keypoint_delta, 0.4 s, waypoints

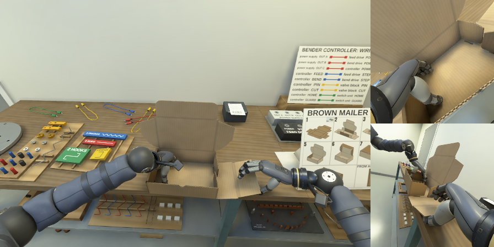R 224 529 345, -62 78 3, -64 -53 55, 57, tips 15 10 125, 21 82 126, 4 82 125, -12 82 122, -27 84 109. L -61 558 408, 11 99 -2, -26 1 -96, 76, tips 15 -1 124, 21 -92 125, 4 -93 126, -12 -93 122, -27 -94 107. Base. Camera 1457, 0 61 80, 100 0 0

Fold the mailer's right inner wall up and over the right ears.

R490475533498494484509511494t499503500i500500500m500500499r500500500l500500500 L499512503498496486501505495t500500500i500500500m500499501r500501500l500499500
